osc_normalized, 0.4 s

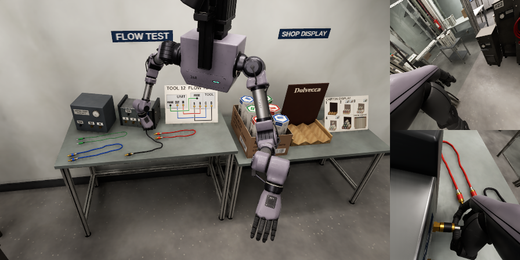R -115 -517 36, -21 -41 -89, 13 89 -44, 0, tips 13 38 107, 22 56 110, 5 45 63, -12 43 56, -28 40 51. L 597 426 352, 0 0 -100, -100 0 0, 96, tips 15 12 123, 26 -105 124, 5 -106 125, -16 -106 122, -40 -102 103. Base. Camera 1237 413 1191, -75 -30 -59, -39 92 3

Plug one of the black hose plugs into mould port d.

[0.105, 0.025, -0.015, 0.000, 0.000, 0.000, 1.00, 0.000, 0.000, 0.000, 0.000, 0.000, 0.000, 0.000, 0.000, 0.000, 0.000, 0.000, 0.000, 0.000, 0.000, 0.000, 0.000, 0.000, 0.000, 0.000, 0.000, 0.000, -1.00, 0.000, 0.000, 0.000, 0.000, 0.000, 0.000, 0.000, 0.000, 0.000, 0.000, 0.000, 0.000, 0.000, 0.000, 0.000, -0.002, -0.001, -0.002]
